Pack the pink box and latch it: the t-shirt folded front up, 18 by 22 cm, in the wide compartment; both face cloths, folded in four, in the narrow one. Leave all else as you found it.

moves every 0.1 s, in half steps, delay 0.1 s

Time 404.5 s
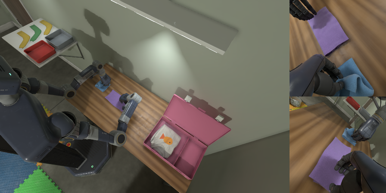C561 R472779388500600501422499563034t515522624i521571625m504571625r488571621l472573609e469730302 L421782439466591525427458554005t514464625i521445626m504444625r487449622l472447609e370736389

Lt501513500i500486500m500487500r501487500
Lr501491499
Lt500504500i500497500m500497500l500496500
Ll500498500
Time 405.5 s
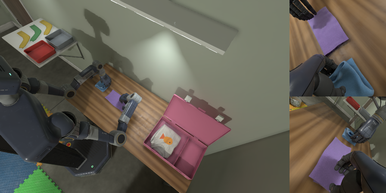C561 R472779388500600501422499563034t515522624i521571625m504571625r488571621l472573609e469730302 L421782439466591525427458554031t515476624i521430626m504430625r488430621l472428609e370736389

L502498495497500497500
L506496494495500493500
L509492490492500490500
L514492486491500486500
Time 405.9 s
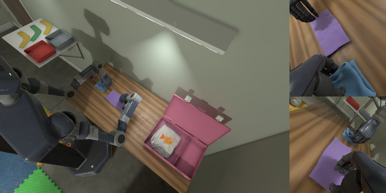C561 R472779388500600501422499563034t515522624i521571625m504571625r488571621l472573609e469730302 L423782438470593523426462555031t515476624i521430626m504430625r488430621l472428609e370736389

L519492482490500484500
L521492482488500485500e511496494
L519490482488500483500
L512484487484500480500
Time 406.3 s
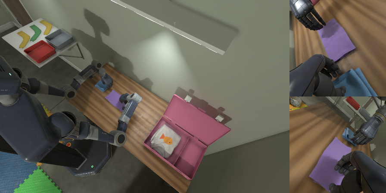C561 R472779388500600501422499563034t515522624i521571625m504571625r488571621l472573609e469730302 L428780434480597515422476558031t515476624i521430626m504430625r488430621l472428609e371736388

L502476495484500478500
L496470501487500481500
L494470502488500485500
L494472502492500490500
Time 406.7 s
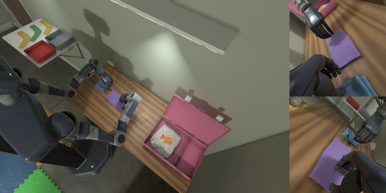C561 R472779388500600501422499563034t515522624i521571625m504571625r488571621l472573609e469730302 L429775433495600504420493560031t515476624i521430626m504430625r488430621l472428609e371736388

L494478502495500493500
L496484501496500495500
L498490501497500497500
hold
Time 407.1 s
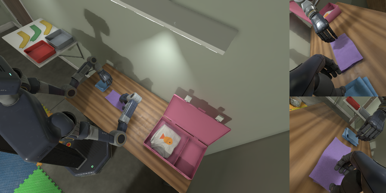C561 R472779387500600501422499563034t515522624i521571625m504571625r488571621l472573609e469730302 L429771433500600500420500560031t515476624i521430626m504430625r488430621l472428609e371735389

L497498499
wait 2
L494500502t500504500i500496500m500496500r500495500l500495500
L491500503t500508500i500492500m500492500r500492500l500492500
L486500507
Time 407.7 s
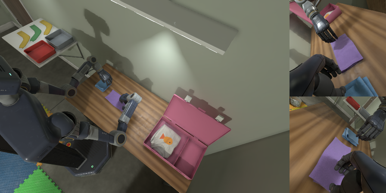C561 R472779387500600501422499563034t515522624i521571625m504571625r488571621l472573609e469730302 L428771433500600500420500560034t515477624i521429626m504429625r488428621l472426609e371735390

L479502514
L475508520
L471514521
L473520518
